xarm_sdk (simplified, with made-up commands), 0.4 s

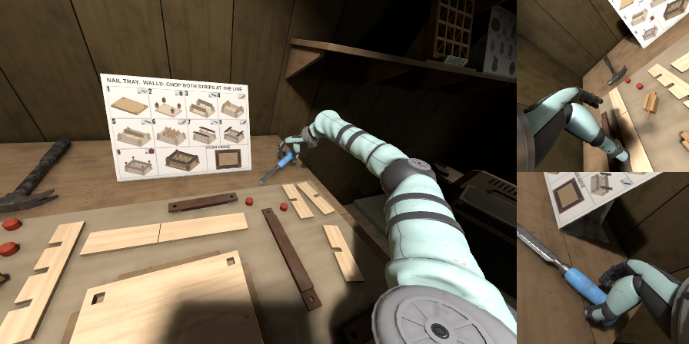R 619 -537 33, 1 0 -100, 95 32 1, 47, tips 13 10 105, 17 69 105, 3 70 105. L 455 303 188, 0 0 -100, -100 0 0, 81, tips 13 10 103, 18 -89 104, 3 -90 105. Base. Head -35 25. Camera 200 -53 400, 62 -51 -59, -55 -82 14
right.set_servo_cartesian([618.8, -536.7, 33.4, 179.3, 0.2, 108.5])
right.set_gripper_position(498)
right.move_thumb(13.1, 9.5, 104.6)
right.move_index(17.5, 69.2, 105.4)
right.move_middle(3.2, 69.6, 105.3)
left.set_servo_cartesian([454.9, 302.9, 188.3, 179.8, 0.0, -90.0])
left.set_gripper_position(850)
left.move_thumb(12.8, 10.3, 103.3)
left.move_index(17.8, -89.0, 104.3)
left.move_middle(3.4, -89.5, 105.2)
base.move(0.0, 0.0, 0.0)
head.move(-34.6, 25.0)

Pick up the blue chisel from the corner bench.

right.set_servo_cartesian([618.6, -536.8, 11.1, 179.3, 0.2, 108.5])
right.set_gripper_position(499)
right.move_thumb(13.1, 9.4, 104.6)
right.move_middle(3.3, 69.8, 105.3)
left.set_servo_cartesian([455.0, 302.8, 188.3, 179.9, 0.0, -90.0])
